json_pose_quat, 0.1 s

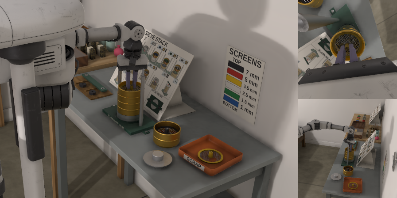R 743 335 156, -1 0 -100, -93 37 1, 13. Base. Camera -233 -1020 959, 55 70 -46, 80 -60 5
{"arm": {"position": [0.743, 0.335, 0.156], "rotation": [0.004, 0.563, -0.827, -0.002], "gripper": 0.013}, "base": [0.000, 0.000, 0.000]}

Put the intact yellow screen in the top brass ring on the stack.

{"arm": {"position": [0.743, 0.335, 0.151], "gripper": 0.006}}
